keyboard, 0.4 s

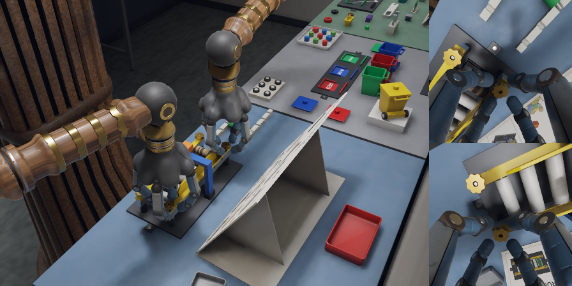R -126 744 689, -1 100 1, 98 1 -17, 37, tips 0 -28 179, 28 0 179, 0 28 179, -29 0 179. L 11 745 904, 1 100 0, 61 0 80, 35, tips 0 28 179, 29 0 179, -4 -26 178, -28 0 179. Base. Camera 827, -2 63 77, 100 3 0

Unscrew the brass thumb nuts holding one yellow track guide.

R> e48 L> r1 w1 e48 z2
